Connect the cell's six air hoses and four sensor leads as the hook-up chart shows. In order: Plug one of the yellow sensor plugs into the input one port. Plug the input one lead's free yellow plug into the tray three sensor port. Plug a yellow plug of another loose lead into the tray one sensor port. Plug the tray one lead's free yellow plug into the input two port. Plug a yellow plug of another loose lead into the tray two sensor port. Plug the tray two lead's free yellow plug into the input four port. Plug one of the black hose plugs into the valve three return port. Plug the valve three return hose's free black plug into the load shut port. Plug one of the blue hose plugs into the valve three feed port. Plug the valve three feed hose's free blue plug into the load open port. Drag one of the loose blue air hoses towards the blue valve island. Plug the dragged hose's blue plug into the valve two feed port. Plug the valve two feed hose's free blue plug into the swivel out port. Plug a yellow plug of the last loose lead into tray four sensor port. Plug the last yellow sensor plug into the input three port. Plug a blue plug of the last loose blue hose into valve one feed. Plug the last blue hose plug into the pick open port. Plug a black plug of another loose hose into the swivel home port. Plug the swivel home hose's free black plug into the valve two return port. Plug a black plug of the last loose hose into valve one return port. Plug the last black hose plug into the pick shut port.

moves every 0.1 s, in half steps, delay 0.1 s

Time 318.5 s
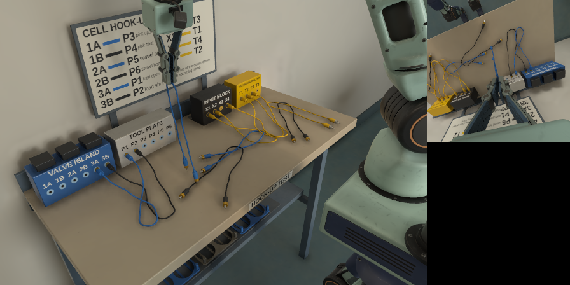C533 R470575442490599513422500437003e551492387

hold
hold
hold
hold
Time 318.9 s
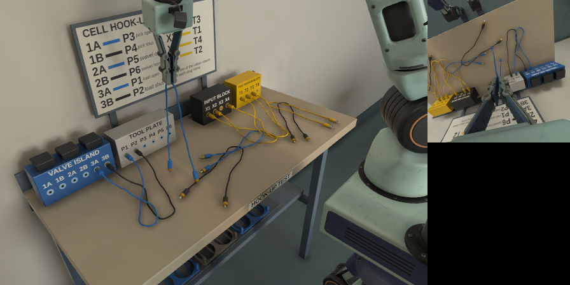C533 R470575442490599513422500437003e551492387

hold
hold
hold
hold
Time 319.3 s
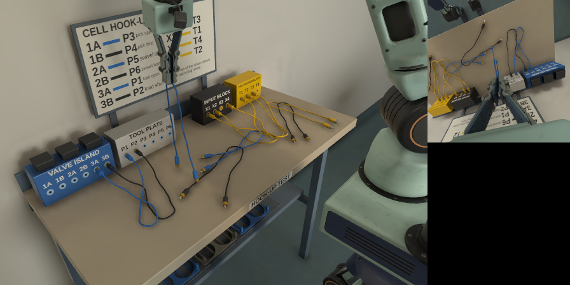C533 R470575442490599513422500437003e551492387

hold
hold
hold
hold
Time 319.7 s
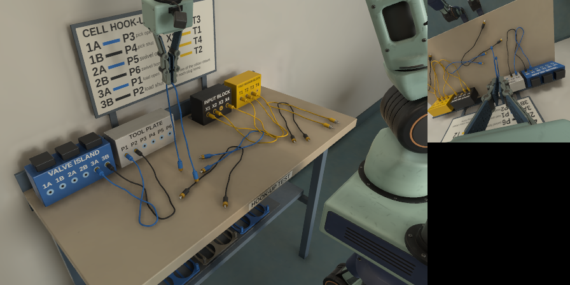C533 R470575442490599513422500437003e551492387

hold
hold
hold
hold
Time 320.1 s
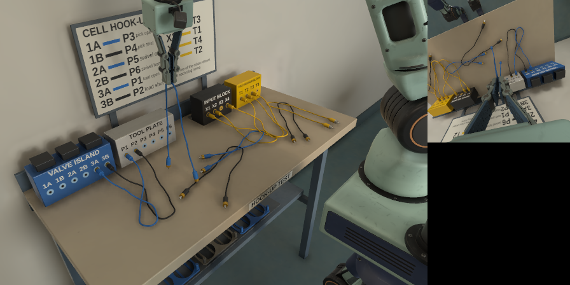C533 R470575442490599513422500437003e551492387

hold
hold
hold
hold
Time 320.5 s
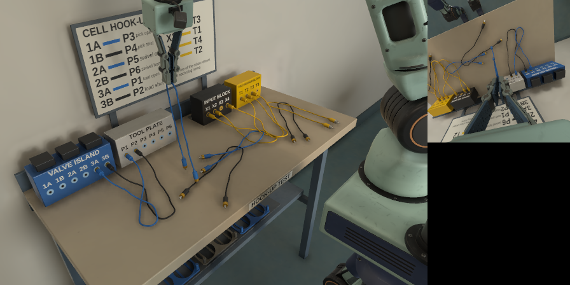C533 R470575442490599513422500437003e551492387

hold
hold
hold
hold
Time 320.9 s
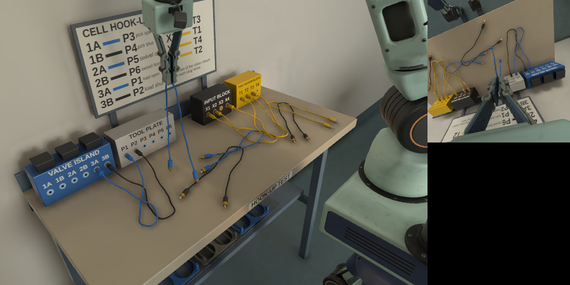C533 R470575442490599513422500437003e551492387

hold
hold
hold
hold
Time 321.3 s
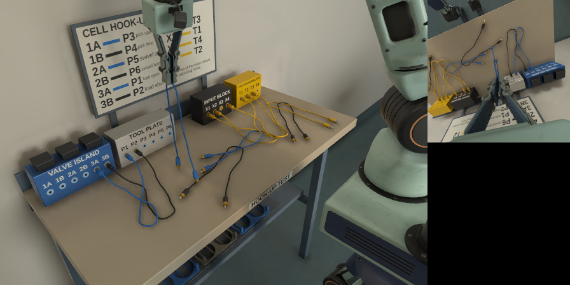C533 R470575442490599513422500437003e551492387

hold
hold
hold
hold
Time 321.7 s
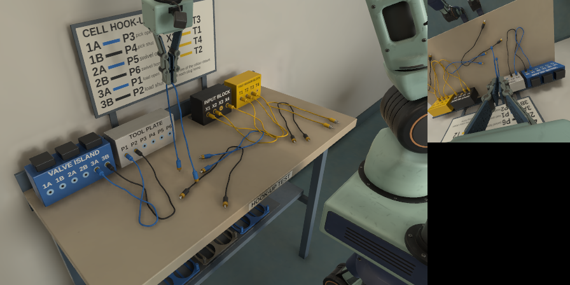C533 R470575442490599513422500437003e551492387

hold
hold
hold
hold
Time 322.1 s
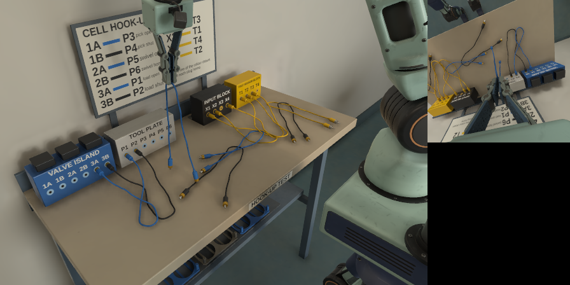C533 R470575442490599513422500437003e551492387

hold
R508500492
R516500486
R518498484
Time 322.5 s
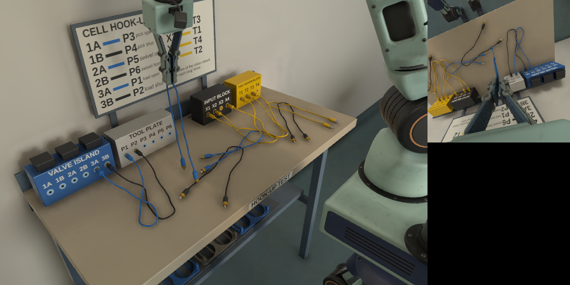C533 R471575442490599513422500437003e552491387

R518498484
R516500482
R518500482
R518500484
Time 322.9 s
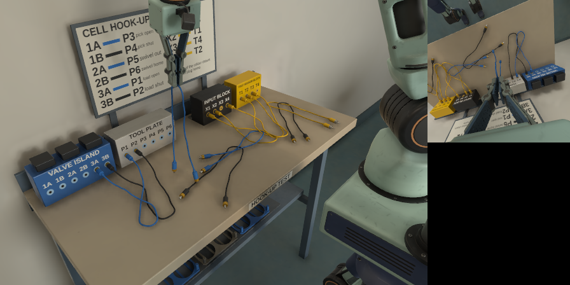C533 R474575438489599513422500437003e557489386

R518498484
R518500484
R516496484
R508478492
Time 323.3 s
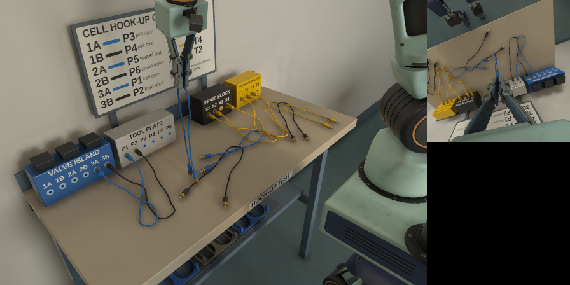C533 R478575434489598514422500437003e562487384

R500462500
R492472510
R486492516
R484500518e476508498
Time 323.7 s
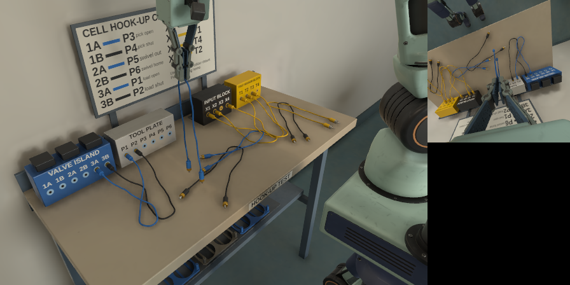C533 R479569434489599513422500437003e563487384

R484500518
R486500516
R486500518
R486500518
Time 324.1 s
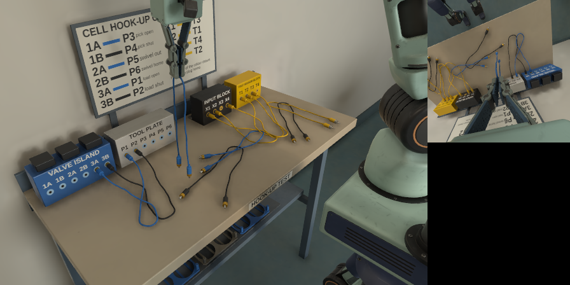C533 R476569438490599513422500437003e558489385

R486500518
R486500518
R486504516
R490528508
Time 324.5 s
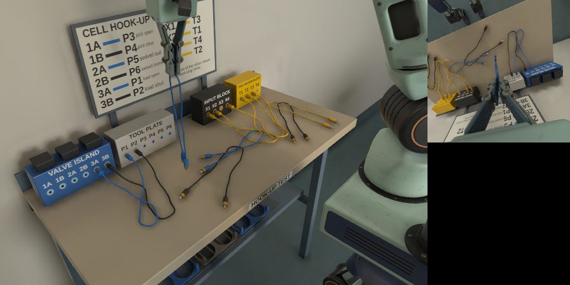C533 R472569442490599513422500437003e554491386

R492552496
R476548474
R456532454
R438530438
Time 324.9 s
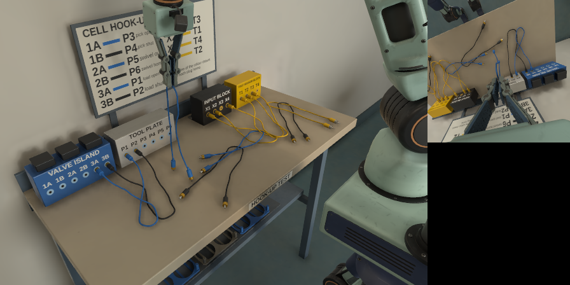C533 R469578441490599513422500437003e550492386

R430538428
R424546424
R424550422
R426554424
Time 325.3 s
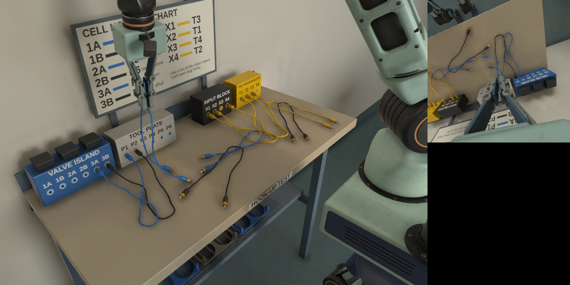C533 R454586426490599514422501437003e540498382

R428558428e444544468
R434566434
R440578438
R448590446
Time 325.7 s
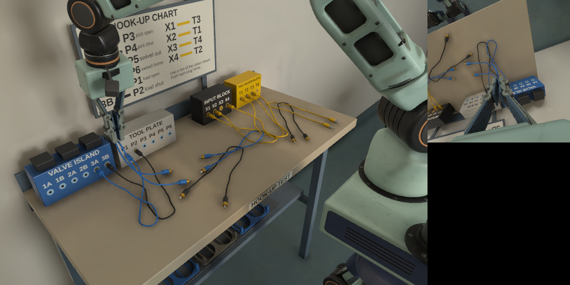C533 R438599410490599514422501437003e527508376

R454596454
R462602460
R470608466
R476602474
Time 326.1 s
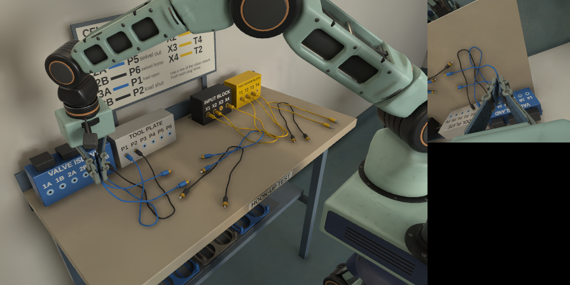C533 R428620399490599514422501437003e516522372

R478594478500500502500
R482580482
R486566484
R490546490
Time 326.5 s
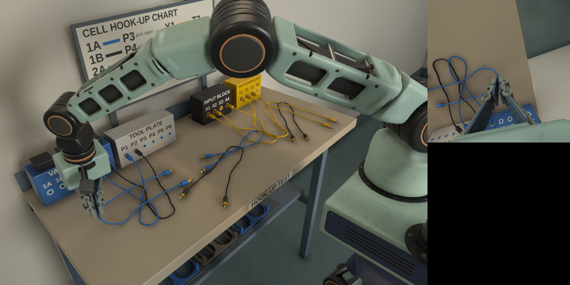C533 R423641394490599514422501437003e508535370

R494530494
R496514496
hold
hold
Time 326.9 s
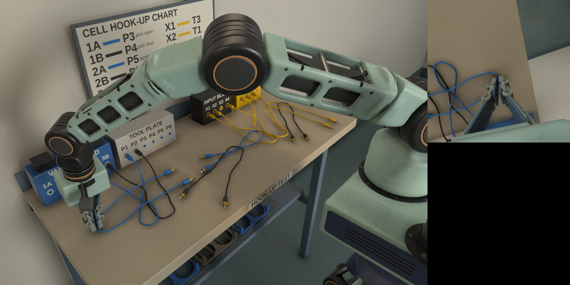C533 R421649392489598514422500437003e506540370

hold
R500500502500500500522
hold
hold
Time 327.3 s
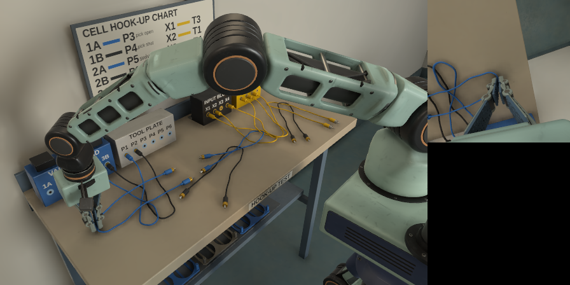C533 R421648392489598514422500437004e506540370

hold
hold
hold
R500498500
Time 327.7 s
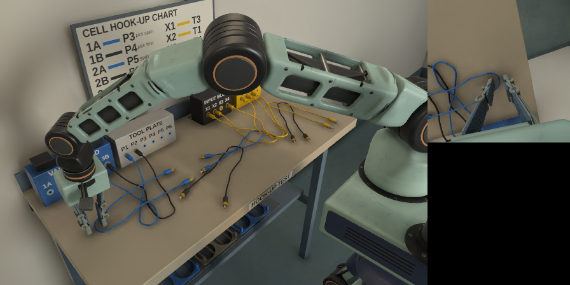C533 R421648392489598514422500437025e506540370

R500482500
R502462502
R508440512500504500500
R518430528502514502503
